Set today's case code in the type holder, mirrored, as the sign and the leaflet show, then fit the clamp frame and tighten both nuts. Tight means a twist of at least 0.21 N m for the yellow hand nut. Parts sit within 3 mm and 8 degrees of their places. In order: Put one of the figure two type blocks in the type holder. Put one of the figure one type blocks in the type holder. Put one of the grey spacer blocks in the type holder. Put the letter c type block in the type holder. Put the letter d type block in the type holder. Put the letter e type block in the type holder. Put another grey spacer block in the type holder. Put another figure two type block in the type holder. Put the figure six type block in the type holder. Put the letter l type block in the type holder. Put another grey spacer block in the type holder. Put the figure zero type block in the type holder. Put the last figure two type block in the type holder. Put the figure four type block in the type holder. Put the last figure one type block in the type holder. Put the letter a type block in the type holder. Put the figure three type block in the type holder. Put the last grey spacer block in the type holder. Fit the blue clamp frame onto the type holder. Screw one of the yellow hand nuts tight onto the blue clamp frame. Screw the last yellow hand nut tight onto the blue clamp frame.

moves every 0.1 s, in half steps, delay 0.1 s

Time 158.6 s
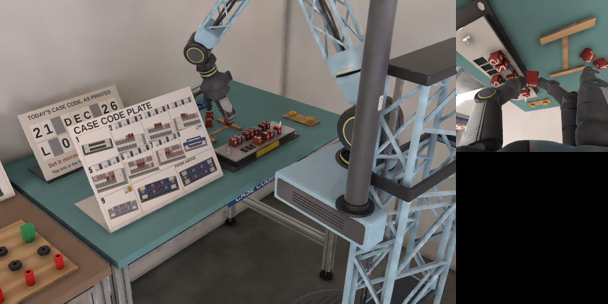C529 R500682645530593523455493589018t500478675i530604673m500519677r470596676e544534584

R600496453505462503500
R591504459503466502500
R575518465502472501500
R542534482502484501500
R513542494
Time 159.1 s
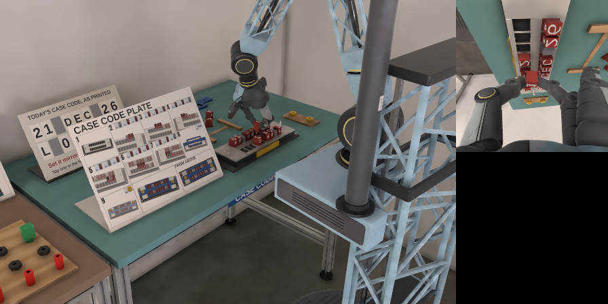C529 R525683634518592535428488568018t500478675i530604673m500519677r470596676e563523569

R499538502
R499524502
R500510500
hold
hold
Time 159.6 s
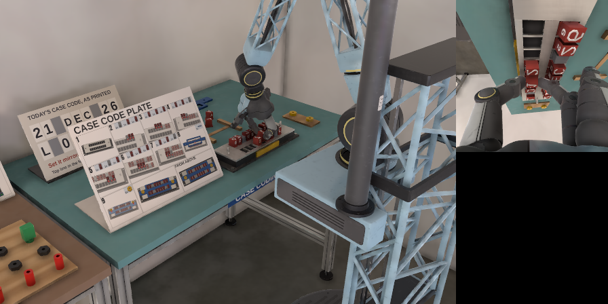C529 R526691633517592536427487567018t500478675i530604673m500519677r470596676e557526573

hold
hold
R499502502
R500504500
R500506500
R503506499
